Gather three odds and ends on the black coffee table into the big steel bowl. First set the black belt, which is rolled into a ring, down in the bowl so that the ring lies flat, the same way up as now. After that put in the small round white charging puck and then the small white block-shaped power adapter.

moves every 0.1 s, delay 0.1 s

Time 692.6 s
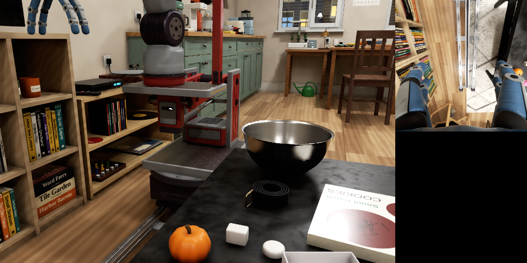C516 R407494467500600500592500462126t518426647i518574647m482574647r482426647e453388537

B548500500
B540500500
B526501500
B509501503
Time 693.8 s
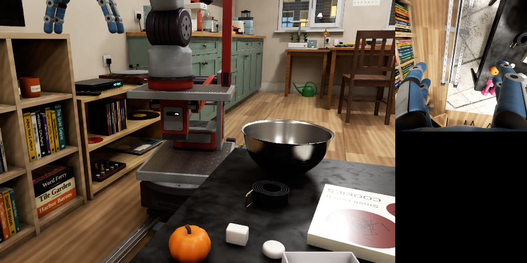C516 R443494434500600500599500485126t518426647i518574647m482574647r482426647e471388513

hold
hold
hold
hold
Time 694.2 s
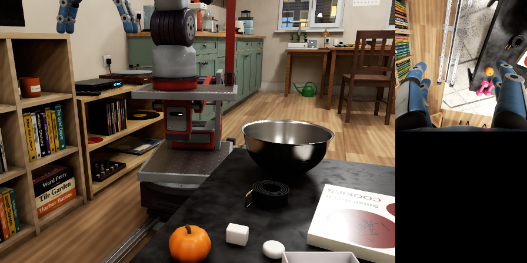C516 R446494433500600500599500487126t518426647i518574647m482574647r482426647e472388513

hold
R506500499500502500500t500501500i500499500m500499500r500501500
R514501498500504500500t500504500i500496500m500496500r500504500
R522502497500507500500t500508500i500492500m500492500r500508500
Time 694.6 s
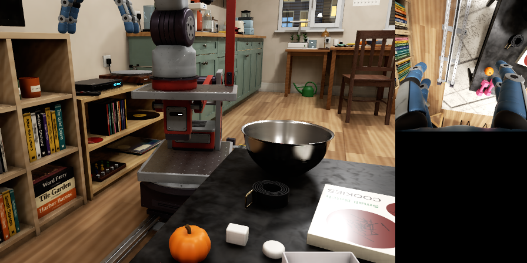C516 R449495433500600500599500484126t518428647i518572647m482572647r482428647e473388513

R528504496500509500500t500510500i500490500m500490500r500510500
R535506495500511500500t500504501i500494502m500494502r500506502
R541508495500513500500t500516502i500476503m500476503r500524503
R544510495500514500500t500498499i500499499m500499499r500501499
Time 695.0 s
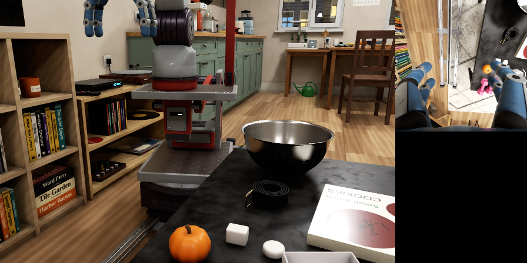C516 R464497431499600500595501468105t518438648i518559649m482559649r482440649e476388512

R543511495500515499500t500499499
R542513495500515499500t500502500i500497499m500497499r500503499
R542515495500514499500t500500499i500504499m500504499r500496499
R542516495499514499500t500499499
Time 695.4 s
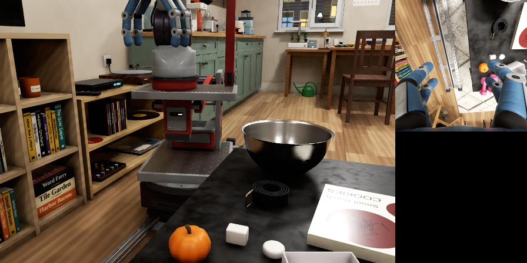C516 R482503428499600501585501448097t518442648i518555648m482555648r482445648e480389508

R541518495499514500500
R540519496500514500500
R540521496500514499500
R539522496500514499500
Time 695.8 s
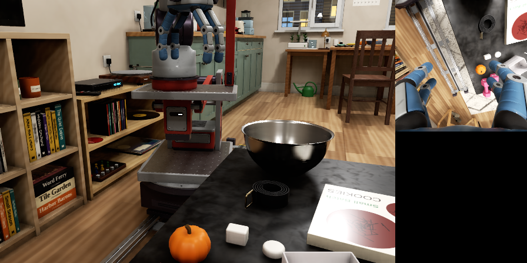C516 R500511426499600500572501431107t518438646i518561647m482561647r482439647e486391500

R538523496500514499500
R538524497500514499500
R537526497499514499500
R536528496499514500500
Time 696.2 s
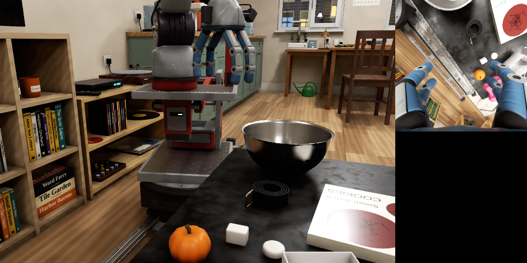C516 R517522425499600500556500417107t518438646i518561647m482561647r482439647e495396491

R534529497500513500500
R532531498500512499500
R530533498500512499500
R527535498500511499500
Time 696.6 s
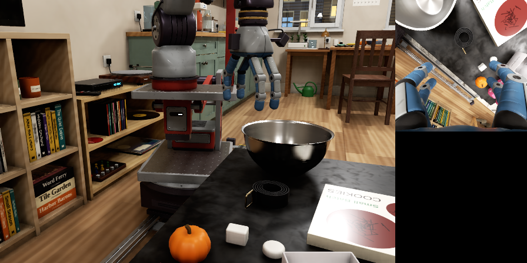C516 R531536424499600501539501408107t518438646i518561647m482561647r482439647e505403482

R525535499499511500500
R521531499499509500500
R517526499500507499500
R512520499500505499500
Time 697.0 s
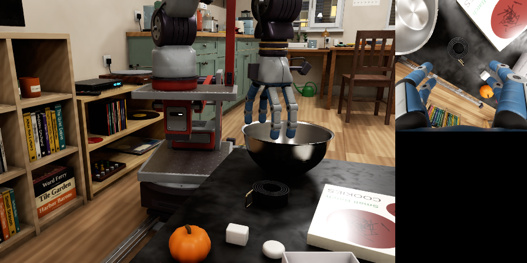C516 R540549423499600500525500403107t518438646i518561647m482561647r482439647e513412474

R508514500500504500500
R504507500
R501502500
hold
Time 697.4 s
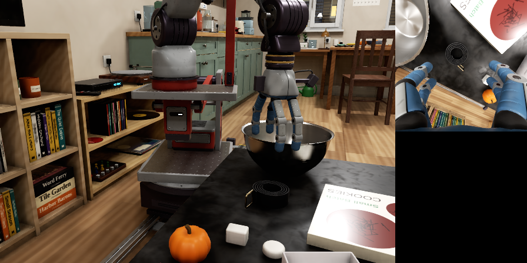C516 R543553423499600500522501402107t518438646i518561647m482561647r482439647e515414472

hold
R500504500
R500509500
R500514501
R500517501499500499500
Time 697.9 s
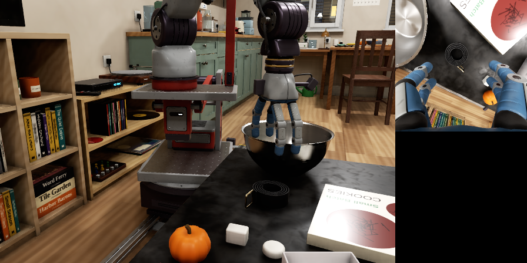C516 R543557423499600500522501402107t518438646i518561647m482561647r482439647e516416470

R500522501
R500526502
R501528503
R502528504
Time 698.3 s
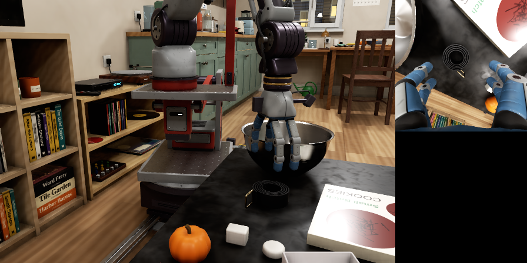C516 R543567424500600500522500402107t518438646i518561647m482561647r482439647e520423465

R502527506
R501527507
R501527506
R501526505
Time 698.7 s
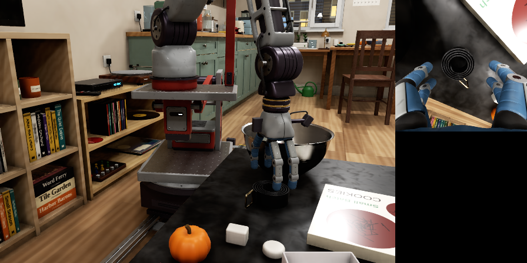C516 R543579426500600500522500402107t518438646i518561647m482561647r482439647e524431460

R501523503
R501520502
R501515501
R500510501
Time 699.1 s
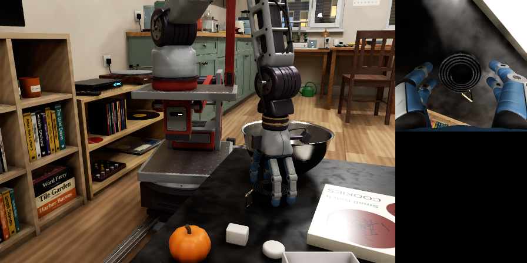C516 R544588428500600500522500402107t518438646i518561647m482561647r482439647e526437457

R500505500
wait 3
Rt500506500i500498500m500498500r500502500
Rt500507500i500496500m500496500r500504500
hold
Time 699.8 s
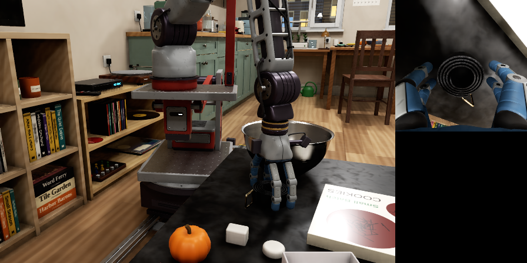C516 R544590427500600500522499402103t518441646i518560647m482560647r482440647e527438457

Ri500496500m500496500r500504500
Ri500496500m500496500r500504500
Rt500501500i500496500m500496500r500504500
Rt500502500i500496500m500496500r500504500
Rt500503500i500496500m500496500r500504500
Rt500503500i500496500m500496500r500504500
Rt500503500i500496500m500496500r500504500
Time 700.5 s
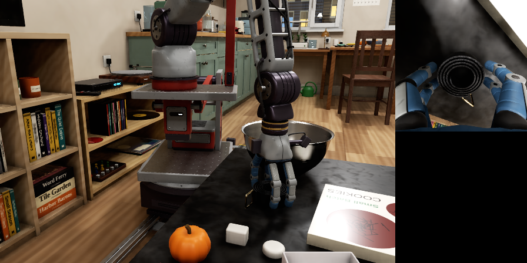C516 R544590428500600500522499402086t518449646i518550647m482550647r482450647e527438457

Rt500503500i500496500m500496500r500504500
Rt500503500i500495500m500495500r500505500
Rt500503500i500495500m500495500r500505500
Rt500503500i500495500m500495500r500505500
Rt500503500i500501500m500500499r500500499
Rt500503500i500501500m500501500r500499500
Rt500503500
Ri500493500m500492500r500507500
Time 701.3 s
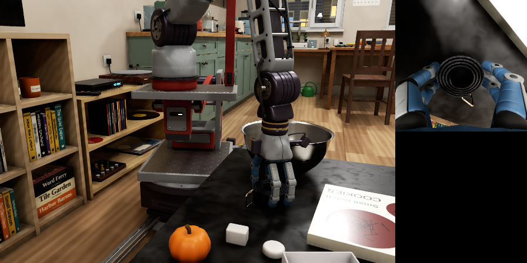C516 R544590428500600500522500402076t518454646i518547647m482547647r482453647e527438457

Rt500510500i500481499m500481499r500519499
Rt500518498i500471496m500471496r500529496
Rt500519498i500471495m500471495r500530495
Ri500472495m500472495
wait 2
R500494499
R499488498
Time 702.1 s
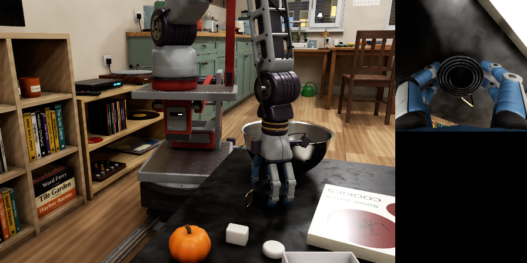C516 R544589427500600500522500402072t519455647i518544647m482544647r482455647e526438457

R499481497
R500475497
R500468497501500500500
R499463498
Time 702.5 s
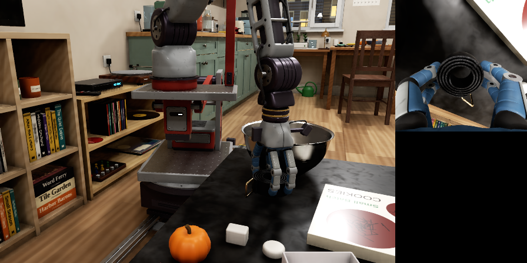C516 R544578426500600500522500402072t519455647i518544647m482544647r482455647e523430461

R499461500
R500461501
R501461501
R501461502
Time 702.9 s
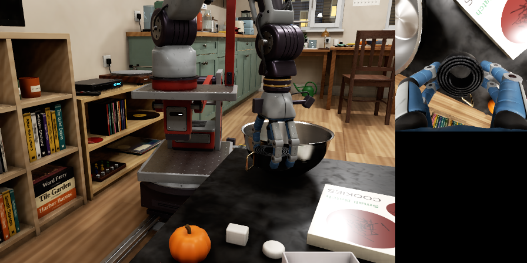C516 R544561426501600500522500402072t519455647i518544647m482544647r482455647e518418469

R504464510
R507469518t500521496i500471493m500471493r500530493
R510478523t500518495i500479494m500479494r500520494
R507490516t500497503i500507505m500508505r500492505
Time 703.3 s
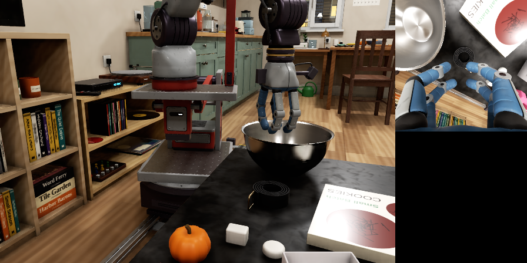C516 R546548433500600500522500402016t519480643i518512640m482511640r482489640e516409480

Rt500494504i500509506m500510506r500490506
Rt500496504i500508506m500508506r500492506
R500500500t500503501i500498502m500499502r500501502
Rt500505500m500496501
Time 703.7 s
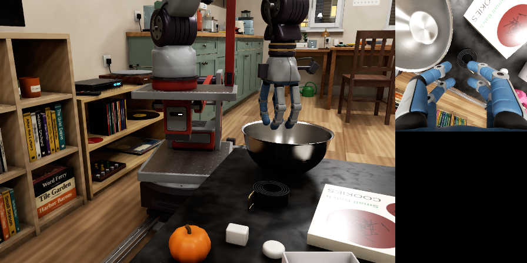C516 R547547435500600500522500402026t519477647i518519647m482519647r482481647e516408481

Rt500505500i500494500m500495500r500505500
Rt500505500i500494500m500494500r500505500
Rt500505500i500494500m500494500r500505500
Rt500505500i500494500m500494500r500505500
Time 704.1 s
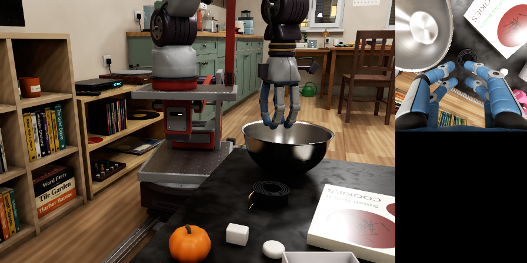C516 R547547435500600500522500402013t519483647i518512647m482513647r482486647e516408481

Rt500505500i500494500m500494500r500505500
Rt500499500i500506500m500505500r500496500
R499501498t500494500i500511500m500510500r500491500
R499502497t500490500i500514500m500514500r500488500
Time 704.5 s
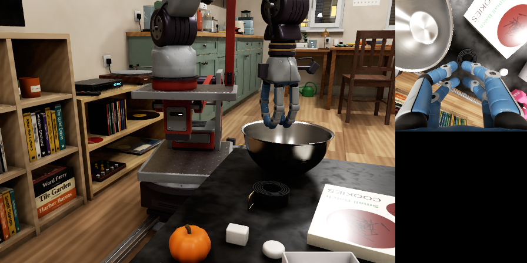C516 R547547434500600500522500402013t519484647i518513647m482514647r482486647e516408480

R499503495t500489500i500513500m500513500r500488500
R498504494t500489500i500513500m500513500r500488500
R497505493t500489500i500512500m500512500r500488500
R497506492t500489500i500512500m500512500r500488500
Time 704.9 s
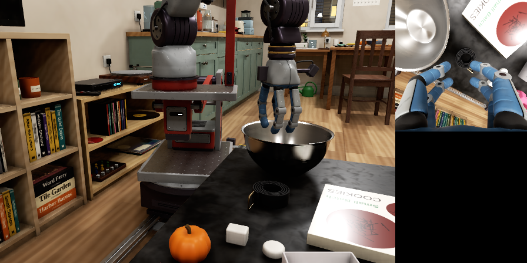C516 R546549432500600500522500402043t519470647i518529647m482529647r482471647e516410478

R497507492t500489500i500512500m500512500r500488500
R497508492t500489500i500512500m500512500r500488500
R497508492t500489500i500512500m500512500r500488500
R497508493t500489500i500512500m500512500r500488500
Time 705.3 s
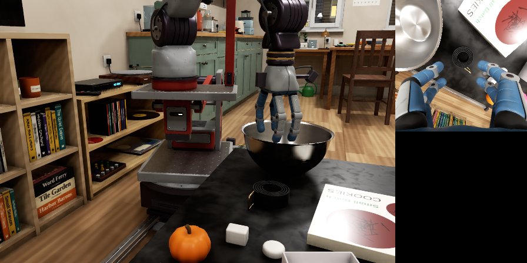C516 R545553428500600501522500402071t519456647i518543647m482543647r482457647e516412475

R497509494t500489499i500512499m500512499r500488499
R498510495t500489499i500512499m500511499r500488499
R499511496t500492500m500509500r500491500
R499511498m500505500
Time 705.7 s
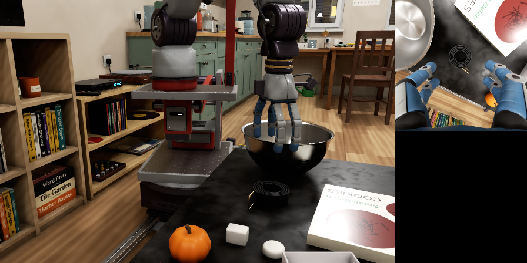C516 R544557426500600501522500402098t519443646i518557647m482557647r482443646e517416471

R499511498r500498500
R500511498i500501500
R500511499
R499511499
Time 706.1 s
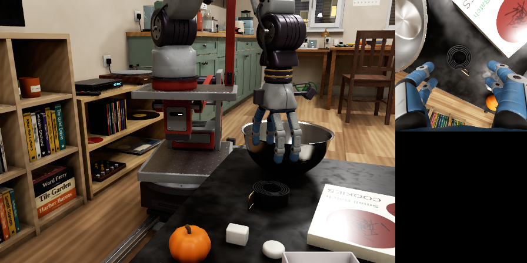C516 R543562425500600501522500402101t519441647i518558647m482559647r482441647e518419469

R499511499
R500512499
R500511500
R500511500
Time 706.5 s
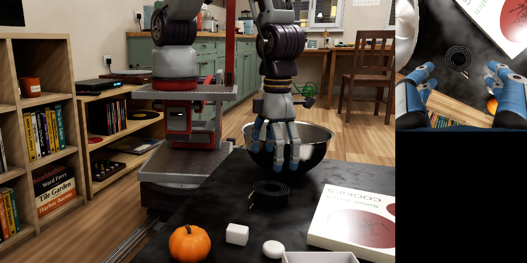C516 R543567425500600500522500402101t519441647i518559647m482559647r482441647e520422466

R499511500
R499512501
R500511502
R501511502
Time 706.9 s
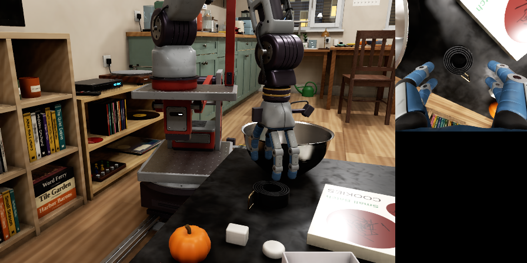C516 R543572425500600500522500402101t519441647i518559647m482559647r482441647e521425464

R501511501
R501511502
R500511503
R500511503
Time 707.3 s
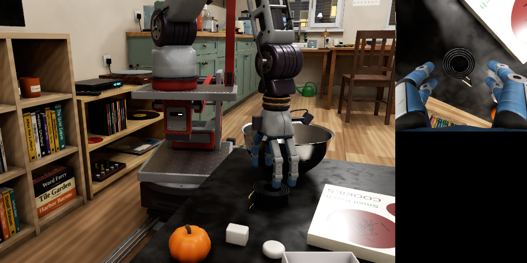C516 R543577426500600500522500402101t519441647i518559647m482559647r482441647e523429462

R501509502
R501507502
R500506501
R500504501
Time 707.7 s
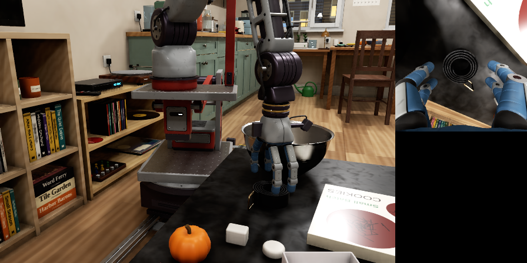C516 R544580427500600500522500402101t519441647i518559647m482559647r482441647e524431460

hold
hold
R500502500
R500505500
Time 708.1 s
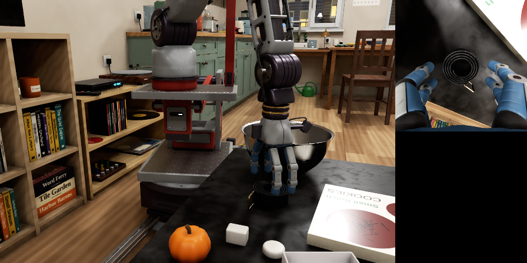C516 R544581427500600500522500402101t519441647i518559647m482559647r482441647e524431460

R501508500
R501510500
R500512501499500501500
R500514501
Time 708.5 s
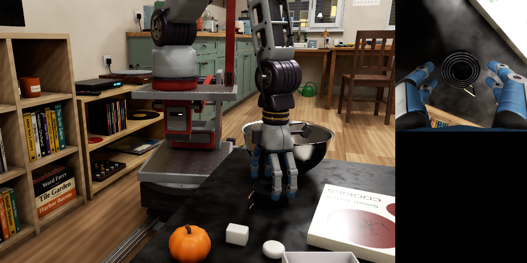C516 R544585427500600500522500402101t519441647i518559647m482559647r482441647e525435458

R501513500
R500511500
R500508500
R500506501
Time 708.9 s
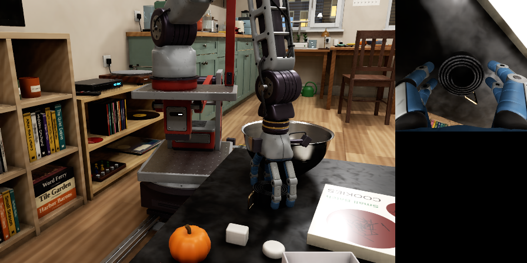C516 R544590427499600500522500402101t519441647i518559647m482559647r482441647e527439457

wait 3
Rt500504500i500496500m500497500r500504500
Rt500505500i500495500m500495500r500505500
Rt500505500i500495500r500505500
Ri500495500m500495500r500505500
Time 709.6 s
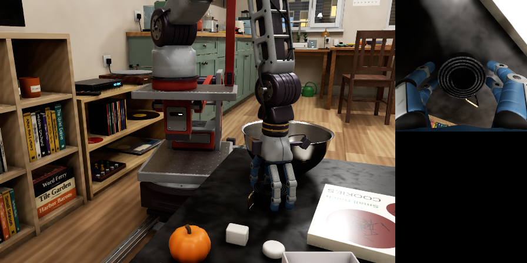C516 R544590428500600500522500402093t519445647i518554646m482555647r482445647e527439456

Ri500495500m500495500r500505500
Rt500502500i500495500m500495500r500505500
Rt500503500i500495500m500495500r500505500
Rt500504500i500495500m500495500r500505500
Rt500504500i500495500m500495500r500505500
